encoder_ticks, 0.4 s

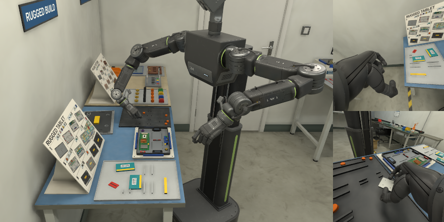R joints 58 57 -113 69 136 -69 -98, 299 -344 47, -51 -5 -86, -9 100 0, 15, tips 15 20 91, 14 57 92, 6 37 55, -8 35 48, -18 34 44. L joints 76 104 -90 124 86 -36 27, 400 374 309, 0 -31 -95, -100 0 0, 30, tips 13 -10 91, 13 -69 92, 5 -37 62, -8 -33 56, -18 -32 49. Torso joints 872. Base. Camera 993 1017 875, -49 -74 -46, -84 54 3
2711,2694,764,2829,3590,1266,933,15,15,20,91,14,57,92,6,37,55,-8,35,48,-18,34,44,2908,3229,1025,3464,3027,1640,2350,30,13,-10,91,13,-69,92,5,-37,62,-8,-33,56,-18,-32,49,872,0,0,2048

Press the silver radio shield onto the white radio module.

2696,2712,783,2847,3622,1304,972,0,14,22,89,15,53,90,6,37,55,-8,35,48,-18,34,44,2908,3229,1025,3463,3026,1640,2351,30,14,-10,91,13,-69,92,5,-37,62,-8,-33,56,-18,-32,49,872,0,0,2048
